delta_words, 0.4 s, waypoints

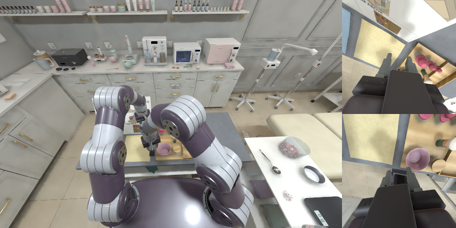R -114 646 313, -4 100 7, 92 2 39, 40. L -181 648 477, -1 100 -1, 93 1 38, 40. Base. Head 0 48. Camera 803, 0 75 67, 100 0 0

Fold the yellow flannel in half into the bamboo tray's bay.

R left 3 tipaway 0 L left 2 tipaway 0 B472598420
